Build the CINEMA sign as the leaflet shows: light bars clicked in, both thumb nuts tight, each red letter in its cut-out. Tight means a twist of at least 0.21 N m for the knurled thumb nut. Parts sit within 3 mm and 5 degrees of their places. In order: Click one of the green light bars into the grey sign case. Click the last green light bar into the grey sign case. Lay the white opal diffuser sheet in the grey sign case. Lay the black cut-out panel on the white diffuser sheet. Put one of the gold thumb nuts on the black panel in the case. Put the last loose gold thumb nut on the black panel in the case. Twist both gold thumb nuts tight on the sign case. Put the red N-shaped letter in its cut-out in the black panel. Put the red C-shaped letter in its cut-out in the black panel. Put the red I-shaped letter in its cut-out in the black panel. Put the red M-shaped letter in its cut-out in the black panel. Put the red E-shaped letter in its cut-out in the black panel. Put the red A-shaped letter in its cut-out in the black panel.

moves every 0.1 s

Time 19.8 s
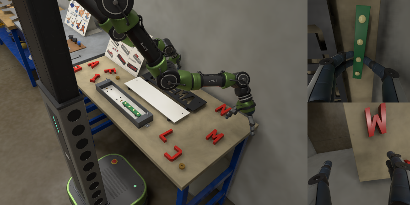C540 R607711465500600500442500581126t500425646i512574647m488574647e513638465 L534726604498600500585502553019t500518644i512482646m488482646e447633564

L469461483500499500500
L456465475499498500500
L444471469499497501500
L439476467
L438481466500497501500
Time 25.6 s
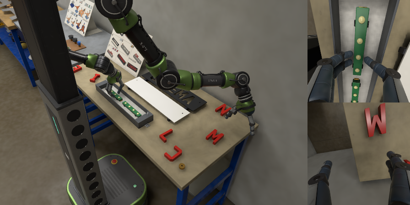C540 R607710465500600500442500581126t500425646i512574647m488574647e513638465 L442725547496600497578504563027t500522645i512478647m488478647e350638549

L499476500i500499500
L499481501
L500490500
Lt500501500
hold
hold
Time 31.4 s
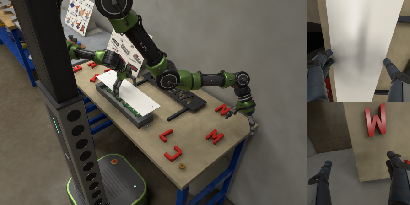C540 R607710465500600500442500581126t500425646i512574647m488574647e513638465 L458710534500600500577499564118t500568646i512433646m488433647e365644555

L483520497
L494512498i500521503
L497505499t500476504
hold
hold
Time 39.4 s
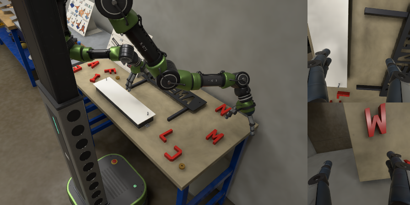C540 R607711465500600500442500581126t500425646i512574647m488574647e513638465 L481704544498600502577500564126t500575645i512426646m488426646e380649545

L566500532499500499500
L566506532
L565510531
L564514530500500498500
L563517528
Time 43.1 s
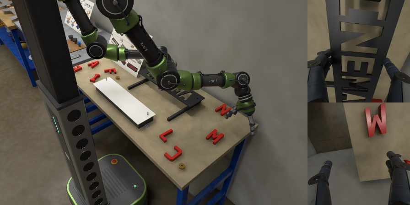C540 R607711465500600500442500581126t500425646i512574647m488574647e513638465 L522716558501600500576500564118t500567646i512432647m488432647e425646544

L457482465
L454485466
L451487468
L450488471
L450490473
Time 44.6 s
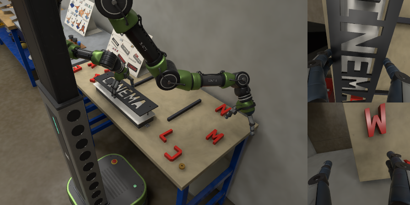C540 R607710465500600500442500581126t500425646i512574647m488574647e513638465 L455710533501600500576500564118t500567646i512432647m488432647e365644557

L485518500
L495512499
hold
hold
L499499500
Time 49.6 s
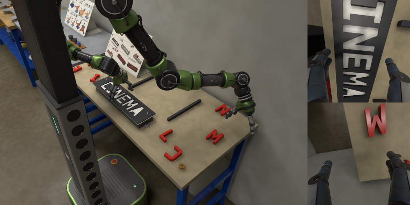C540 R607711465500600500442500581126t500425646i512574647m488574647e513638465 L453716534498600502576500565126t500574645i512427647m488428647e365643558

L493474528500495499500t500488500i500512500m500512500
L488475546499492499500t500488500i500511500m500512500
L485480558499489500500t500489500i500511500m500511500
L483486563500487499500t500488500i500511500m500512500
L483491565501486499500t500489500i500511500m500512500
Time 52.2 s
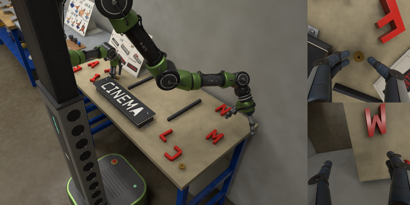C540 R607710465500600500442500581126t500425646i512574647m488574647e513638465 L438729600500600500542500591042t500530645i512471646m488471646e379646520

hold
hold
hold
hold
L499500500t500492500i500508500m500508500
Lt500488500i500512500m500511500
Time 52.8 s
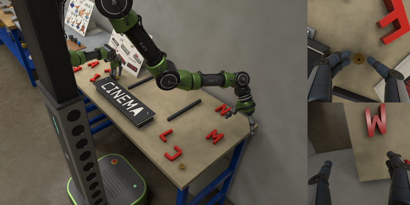C540 R607710465500600500442500581126t500425646i512574647m488574647e513638465 L438731600500600500542500591036t500527645i512474646m488474646e380646520

Lt500488500i500512500m500511500
Lt500498500i500502500m500501500
Lt500491497i500507498m500507498
Lt500483492i500513495m500513495
Lt500477489i500518493m500519493
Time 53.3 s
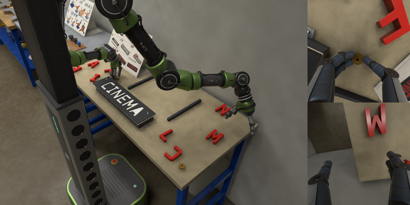C540 R607711465500600500442500581126t500425646i512574647m488574647e513638465 L438731600500600500542500591020t500518644i512481646m488480646e380646520

hold
L499494500t500480491i500518493m500519493
L499484501t500481492
L497470499500496500500
L493455495500489499500
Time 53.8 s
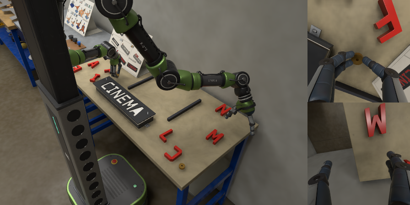C540 R607711465500600500442500581126t500425646i512574647m488574647e513638465 L437724600500600500539500592019t500517643i512482646m488481646e379646519

L486449484499478500500
L477449471499466500500
L470461460499458500500
L465477453500456500500
L468495458500464500500
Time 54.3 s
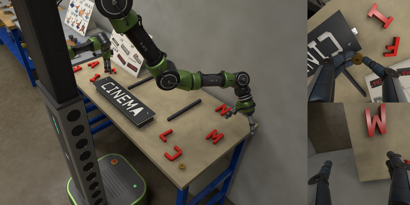C540 R607711465500600500442500581126t500425646i512574647m488574647e513638465 L426706584501600499485501599019t500517643i512482646m488481646e364640513

L478510472500479501500
L488514486500491501500
L495511495
L498504498
hold
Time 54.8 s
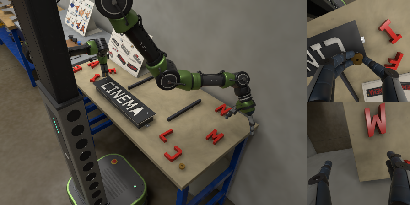C540 R607711465500600500442500581126t500425646i512574647m488574647e513638465 L422710579501600500473500596019t500517643i512482646m488481646e357637515

hold
hold
hold
L499500500
L500502501
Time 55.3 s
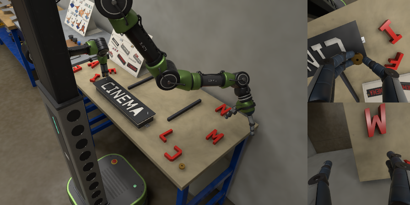C540 R607710465500600500442500581126t500425646i512574647m488574647e513638465 L422710579501600500473500596019t500517643i512482646m488481646e357637515

L501505501
L502506501
L501507500
L500507500
L499507500
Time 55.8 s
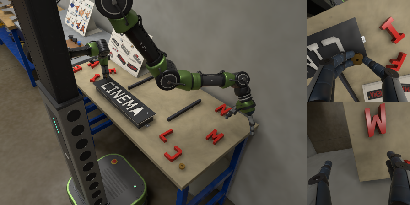C540 R607710465500600500442500581126t500425646i512574647m488574647e513638465 L423714579501600500473500596019t500517643i512482646m488481646e358638516

L499506500
L499506500
L499500500
hold
hold
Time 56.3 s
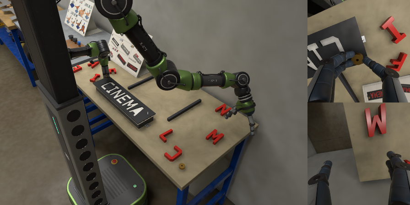C540 R607711465500600500442500581126t500425646i512574647m488574647e513638465 L423714580501600500473500596018t500517644i512482646m488481646e358638516

hold
Lt500482493i500518493m500519493
L498500499
Lt500480491i500517494m500518494
hold
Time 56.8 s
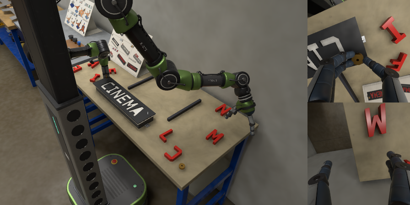C540 R607710465500600500442500581126t500425646i512574647m488574647e513638465 L423714579501600500473500596019t500517644i512482646m488481646e358638516

L499502500
hold
hold
hold
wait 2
L499497500
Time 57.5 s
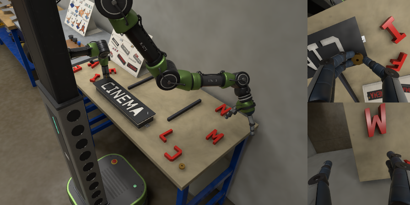C540 R607711465500600500442500581126t500425646i512574647m488574647e513638465 L423714580501600500473500596018t500517644i512482646m488481646e358638516

L499494499
L499494499
hold
hold
hold
hold
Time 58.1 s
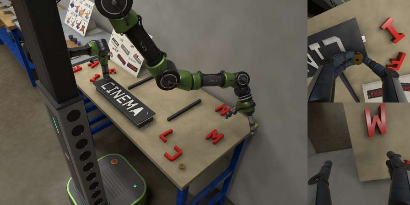C540 R607710465500600500442500581126t500425646i512574647m488574647e513638465 L423712579501600500473500596019t500517644i512482646m488481646e357638516

L498502500501500501500
L498505500
L498507500
L499507500
L499507500
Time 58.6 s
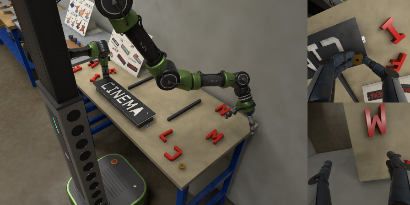C540 R607710465500600500442500581126t500425646i512574647m488574647e513638465 L423714579500600500473499596018t500517644i512482646m488481646e357638517

L498508501
L498508502
L499504501
L499502501
L499500501
hold
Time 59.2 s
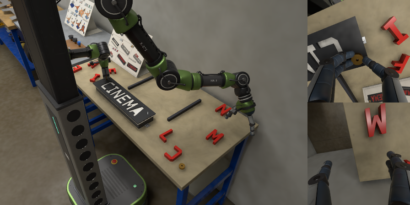C540 R607711465500600500442500581126t500425646i512574647m488574647e513638465 L423716579500600500473500596018t500517644i512482646m488481646e358638517

hold
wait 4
L499500501501501500500
L499501501500509500500
L499501501500525500500
L498501501500540500500
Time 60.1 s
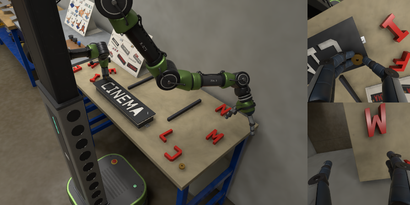C540 R607711465500600500442500581126t500425646i512574647m488574647e513638465 L423716579500600499484501599018t500517644i512482646m488481646e358638515

L498501500500549500500
L498501501501545500500
L498500501502529499500
hold
L497501501
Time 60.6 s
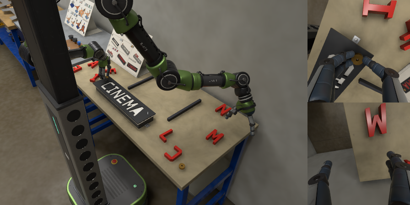C540 R607711464500600500442500581126t500425646i512574647m488574647e513638465 L424716579499600500538500593018t500517644i512482646m488481646e361634503

hold
hold
L498500501500500500500
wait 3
Lt500486495i500512496m500513496
Lt500496499i500504499m500504499
L497501501t500501500i500499500m500499500
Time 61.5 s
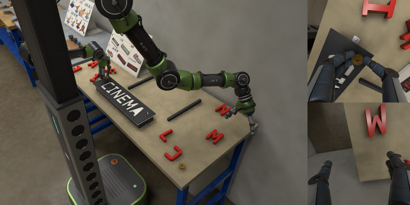C540 R607711465500600500442500581126t500425646i512574647m488574647e513638465 L423716579500600500538500593020t500518644i512481646m488480646e361634503

L497501501501500500500t500502500i500498500m500498500
Lt500503500i500497500m500497500
L498501500t500504500i500495500m500496500
Lt500511501i500491500m500491500
Li500492500
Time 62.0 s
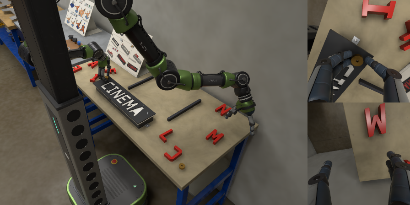C540 R607710465500600500442500581126t500425646i512574647m488574647e513638465 L423717579500600500538500593035t500525645i512475646m488473647e360634503

Li500494500m500495500
hold
L499498500
L499489500
L499481501500497500500
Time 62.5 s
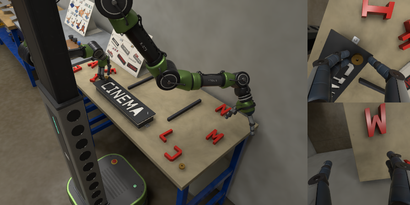C540 R607711465500600500442500581126t500425646i512574647m488574647e513638465 L423715579500600500538500593043t500530645i512470646m488470647e360634503

L500478503500485500500
L501481507500471500500
L502484512500459500500
L503486515501452499500
L502487515501449500500
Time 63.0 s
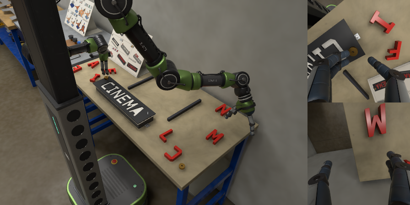C540 R607710465500600500442500581126t500425646i512574647m488574647e513638465 L424707583501600500486500599043t500530645i512470646m488470647e359637511

L502488514500448500500
L502489515500448500500
L502490515500449500500
L503491516500451500500
L503492517500456501500
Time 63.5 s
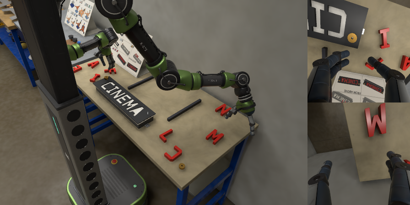C540 R607710465500600500442500581126t500425646i512574647m488574647e513638465 L426702590501600502420500560043t500530645i512470646m488470647e372645521

L503493517500468501500
L502495515499481500500
L500497510499491500500
hold
L499500501
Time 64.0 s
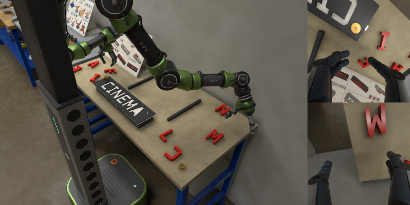C540 R607710465500600500442500581126t500425646i512574647m488574647e513638465 L427701595500600501408500539043t500530645i512470646m488470647e382648527

hold
hold
hold
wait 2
L499501500
hold
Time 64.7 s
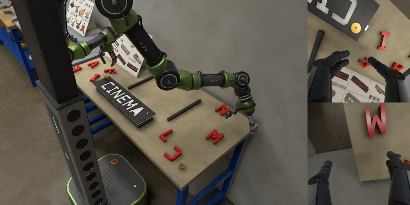C540 R607710465500600500442500581126t500425646i512574647m488574647e513638465 L427701595500600501408500539043t500530645i512470646m488470647e382648527

hold
hold
B499500500
B494501500
L499499499 B484502500
B473504500
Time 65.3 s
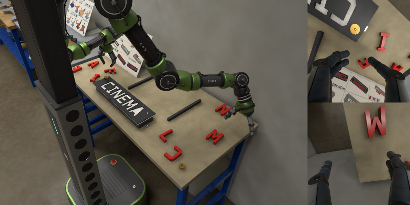C540 R606711464499600500442500581126t500425646i512574647m488574647e510638463 L425701594500600501408499539043t500530645i512470646m488470647e379648525

B463505501
B454506501
B447507501
L498500500 B441508501
B437509501
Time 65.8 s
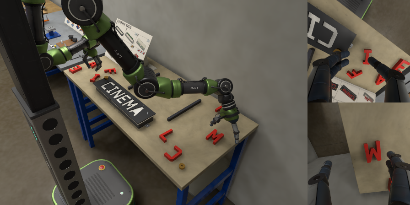C540 R582710450500600500441500581126t500425646i512574647m488574647e488638450 L402701580500600501408500539043t500530645i512470646m488470647e357648511

B435509501
B434509501
B435508501
B438508501
B442508501
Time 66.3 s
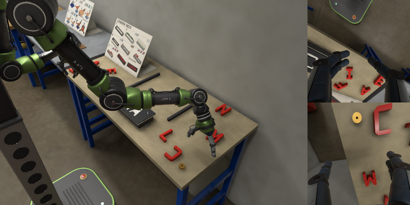C540 R552710432500600500441500581126t500425646i512574647m488574647e459638431 L371701561500600501408500538043t500530645i512470646m488470647e327648492

B448507501
B456506501
B466505501
B476503501
B486502500
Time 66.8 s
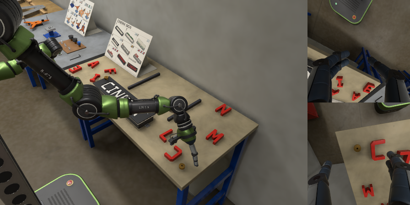C540 R533710420500600500441500581126t500425646i512574647m488574647e440638420 L352701549500600501407500538043t500530645i512470646m488470647e308648481

hold
hold
hold
hold
hold
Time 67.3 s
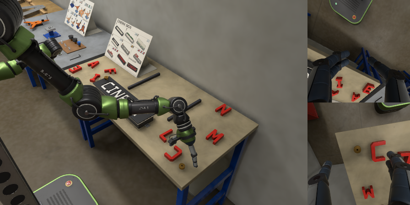C540 R533711420500600500441500581126t500425646i512574647m488574647e439638419 L352701549500600501408499538043t500530645i512470646m488470647e307648480

hold
hold
hold
hold
R499510500t500502500i500498500m500498500
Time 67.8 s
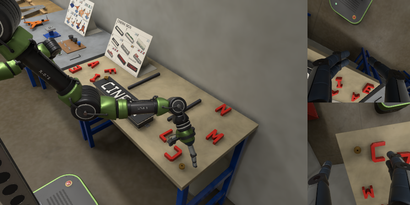C540 R533710420500600500441500581126t500425646i512574647m488574647e439638419 L351701549500600501407500538043t500530645i512470646m488470647e307648480

R497519499t500511500i500489500m500489500
R496524498500501500500t500512500i500488500m500488500
R498521499t500511500i500489500m500489500
R499514499t500510499i500490499m500490499
Rt500511500i500489500m500489500
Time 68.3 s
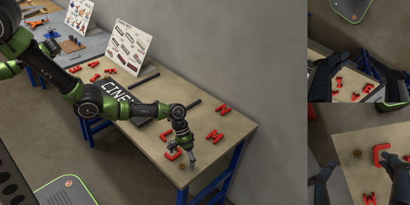C540 R532719419499600500441500581103t500439646i512559647m488559647e441637419 L351701549500600501408500538043t500530645i512470646m488470647e307648480

Rt500511500i500489500m500489500
Rt500512500i500488500m500488500
Rt500511500i500489500m500489500
R498499500t500511500i500489500m500489500
Rt500511500i500488500m500488500
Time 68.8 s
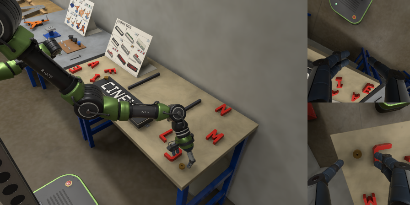C540 R532720420500600500441500581070t500456646i512543647m488543647e441637419 L351701549500600501408500538043t500530645i512470646m488470647e307648480

Rt500512500i500488500m500488500
Rt500504500i500498500m500498500
Rt500507499i500495499m500495499
Rt500501500i500499500m500499500
Rt500505500i500495500m500495500
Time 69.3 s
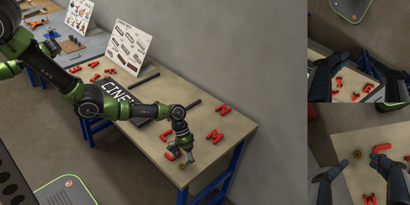C540 R532720420500600500441500581049t500467645i512533646m488533646e441637419 L351701549500600501408500538043t500530645i512470646m488470647e307648480

Rt500504500i500497500m500497500
Rt500513497i500490498m500490498
Rt500502500i500499500m500499500
Rt500498500i500499500m500499500
hold
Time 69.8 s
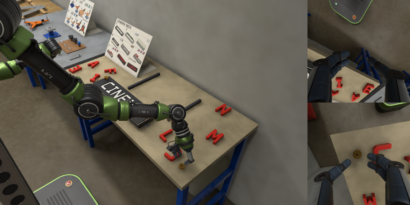C540 R532720420500600500441500581040t500472645i512528646m488528646e441637419 L351701549500600501408500538043t500530645i512470646m488470647e307648480

hold
hold
hold
R499507500
R499515501500499499500
R499522501
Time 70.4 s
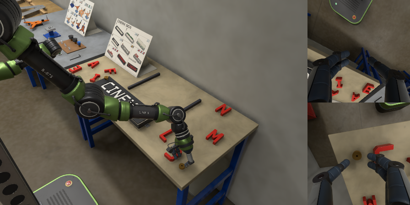C540 R532724420500600500441500581042t500470645i512528646m488528646e442636420 L351701549500600501408500538043t500530645i512470646m488470647e307648480

R499523500
R498520500
R498515500
R498508500
hold
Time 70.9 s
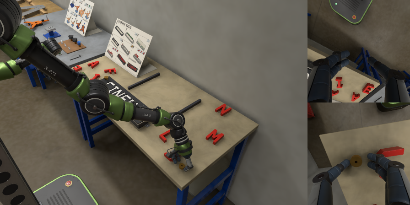C540 R532731420500600500441500581042t500470645i512528646m488528646e447633421 L351701549500600501408500538043t500530645i512470646m488470647e307648480

hold
Ri500501500
hold
R498498500
R499492500
R499485500
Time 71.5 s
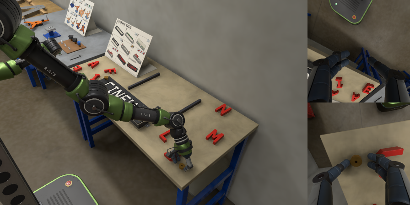C540 R532730420500600500441500581042t500470645i512529646m488528646e446633420 L351701549500600501408500538043t500530645i512470646m488470647e307648480

R500480499
R498480499
R499483499
R499488499
R499493500
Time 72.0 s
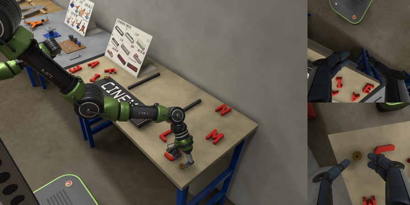C540 R532723420501600500441500581042t500470645i512529646m488528646e442636419 L351701549500600501408500538043t500530645i512470646m488470647e307648480

hold
hold
hold
R499506499
R498512499500501501500
R498517499
